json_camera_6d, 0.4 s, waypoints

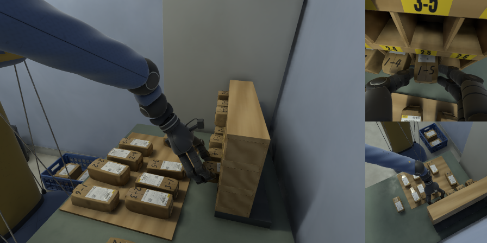R 77 146 621, 60 74 32, -15 49 -86, 51, tips 0 -37 176, 15 36 178, -15 37 178. Base. Camera 503, 2 -88 -47
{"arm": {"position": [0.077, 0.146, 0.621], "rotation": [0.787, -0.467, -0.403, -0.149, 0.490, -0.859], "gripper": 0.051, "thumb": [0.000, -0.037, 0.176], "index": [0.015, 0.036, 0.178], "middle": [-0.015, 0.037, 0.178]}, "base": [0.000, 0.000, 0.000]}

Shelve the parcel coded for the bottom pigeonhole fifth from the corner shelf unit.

{"arm": {"position": [0.077, 0.146, 0.620], "rotation": [0.788, -0.461, -0.408, -0.162, 0.484, -0.860], "gripper": 0.055, "thumb": [0.000, -0.040, 0.176], "index": [0.015, 0.039, 0.178], "middle": [-0.015, 0.039, 0.178]}, "base": [0.000, 0.000, -0.001]}
